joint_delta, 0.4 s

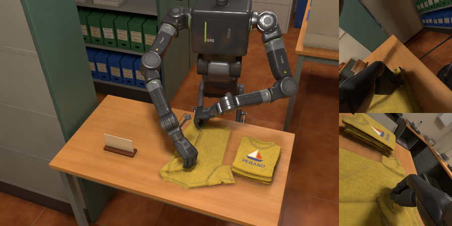R joints 74 15 -106 48 119 -33 -43, 601 -57 25, 0 0 -100, 53 85 0, 0, tips 16 47 124, 23 53 126, 4 50 127, -12 47 122, -27 49 109. L joints 39 24 -67 96 78 -57 -49, 328 -48 23, -3 -17 -99, 17 97 -17, 0, tips 14 -44 124, 22 -48 125, 4 -49 126, -12 -47 122, -27 -49 110. Torso joints 361. Base. Camera 1717 157 1260, -75 -20 -64, -22 98 -5

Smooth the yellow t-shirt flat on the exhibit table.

R506505498510497500508500t506541473i495473486m502484491r500500500l500500500 L501499500503499499504500t508458472i496524486m501515492r500500500l500500500
